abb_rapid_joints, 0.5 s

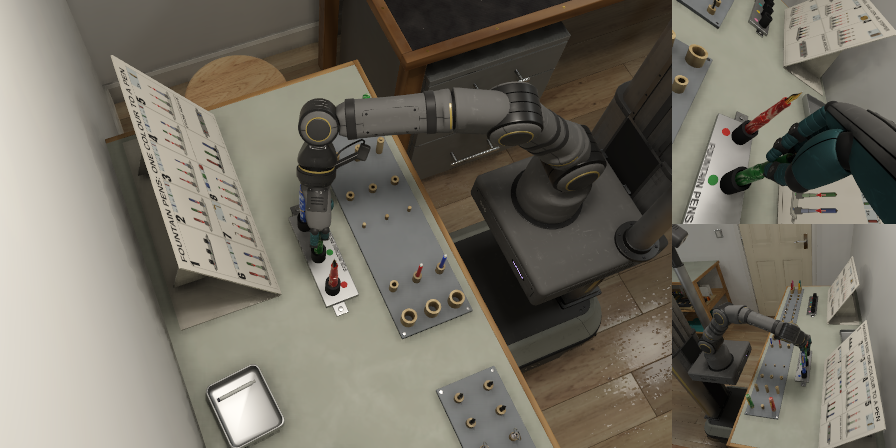R joints 6 33 -15 64 45 81 -88, 559 -23 966, 0 0 -100, 44 90 0, 2, tips 13 31 104, 18 44 105, 3 48 105. Torso joints 432. Base. Camera 776 476 2148, -19 -39 -90, -92 38 3
MoveAbsJ [6.0,33.1,-14.7,64.2,45.4,81.0,-88.2], vmax, fine, tool0;
g_MoveTo 2.5;
Set_thumb [12.9,30.9,104.0];
Set_index [18.3,43.8,105.1];
Set_middle [3.4,48.2,105.0];
Set_torso [432.4];
Set_base [0.0,0.0,0.0];

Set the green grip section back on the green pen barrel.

MoveAbsJ [-7.4,17.6,-22.2,87.3,36.4,50.7,-53.5], vmax, fine, tool0;
g_MoveTo 0.0;
Set_thumb [13.0,43.0,100.0];
Set_index [17.1,38.2,102.3];
Set_middle [4.1,40.1,101.0];
Set_base [0.1,0.0,0.0];
